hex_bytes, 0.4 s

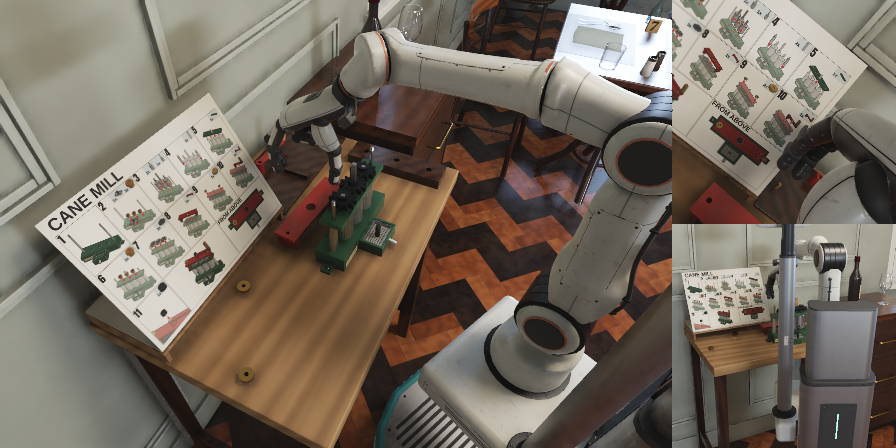R -60 605 731, -1 100 -2, -93 0 37, 101, tips 22 5 177, 34 127 178, 9 128 178, -14 57 94, -30 56 84. Camera 792, 0 73 69, 100 0 0

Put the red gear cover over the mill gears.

664959BBE7F57DC99842F800800800800800800800800800800800800800800800
